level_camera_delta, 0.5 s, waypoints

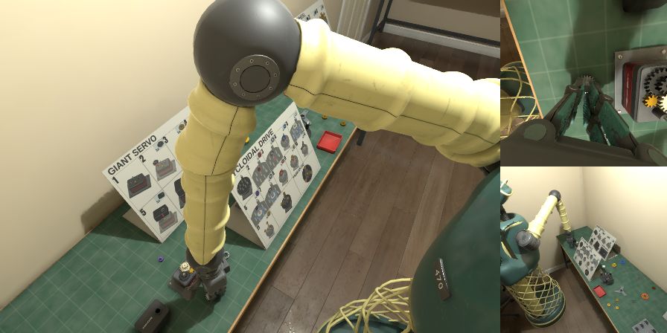R -106 854 301, 0 100 0, -55 0 84, 11. Base. Camera 880, 0 74 67, 100 1 0

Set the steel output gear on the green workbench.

R500501500500500500516
